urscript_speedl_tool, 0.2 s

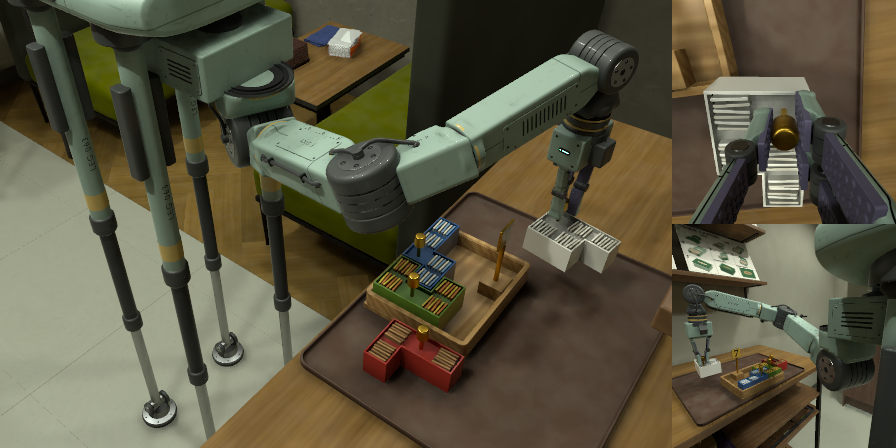R 360 658 817, 0 100 -1, 72 0 69, 16. Base. Camera 1653, 0 65 76, 100 0 0

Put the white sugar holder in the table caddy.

speedl(in_tool([0.142, 0.000, 0.002, -0.04, 0.01, -0.45]), a=5)
rq_move(255)
set_base([0.000, 0.000, 0.00])
